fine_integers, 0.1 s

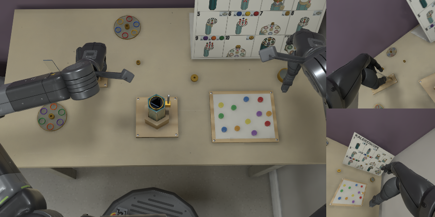R 530 -213 397, 0 0 -100, 100 0 0, 96, tips 15 -12 123, 21 106 124, 4 106 125, -13 107 122, -28 104 102. L 492 249 208, 8 3 -100, -96 -27 -8, 7, tips 15 -31 124, 16 -63 125, 7 -44 74, -10 -40 66, -21 -39 59. Base. Camera 139 -16 1091, 30 7 -95, 25 -97 1
52963,-21270,39698,-22211,-22205,46,9600,1495,-1197,12308,2112,10565,12424,394,10619,12530,-1255,10669,12163,-2816,10436,10223,49243,24877,20752,-24503,18552,-720,747,1545,-3056,12394,1558,-6255,12503,659,-4352,7411,-993,-4029,6604,-2137,-3877,5939,0,0,0

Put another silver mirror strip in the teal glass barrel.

52979,-21245,39714,-22211,-22206,54,9600,1493,-1193,12310,2112,10562,12425,393,10616,12531,-1256,10666,12164,-2816,10434,10224,50806,28614,20431,-24959,17559,-917,772,1555,-3032,12398,1549,-6287,12505,654,-4349,7326,-997,-4028,6583,-2100,-3875,5924,4,-1,1
